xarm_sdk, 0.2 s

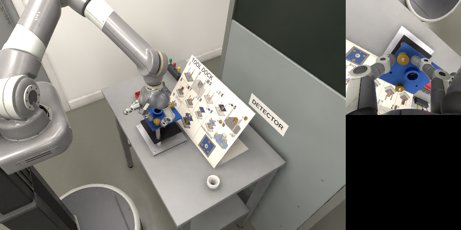R 469 -30 1003, 0 0 -100, -56 83 0, 33, tips 0 -30 176, 30 125 157, 0 27 178, -30 122 159. Base. Camera 211 -651 1792, 31 58 -75, 88 -48 -1
arm.set_servo_cartesian([468.6, -30.2, 1003.0, -179.9, -0.1, -146.0])
arm.set_gripper_position(186)
arm.move_thumb(0.0, -29.7, 175.6)
arm.move_index(30.3, 124.7, 156.7)
arm.move_middle(0.0, 27.0, 178.2)
arm.move_ring(-30.3, 122.0, 159.5)
base.move(0.0, 0.0, 0.0)

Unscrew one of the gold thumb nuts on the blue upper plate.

arm.set_servo_cartesian([468.8, -30.9, 1001.5, -180.0, -0.1, -151.5])
arm.set_gripper_position(187)
arm.move_thumb(0.0, -29.2, 176.0)
arm.move_index(30.3, 125.1, 156.3)
arm.move_middle(0.0, 26.5, 178.3)
arm.move_ring(-30.3, 125.9, 155.5)
base.move(-0.1, 0.0, 0.0)
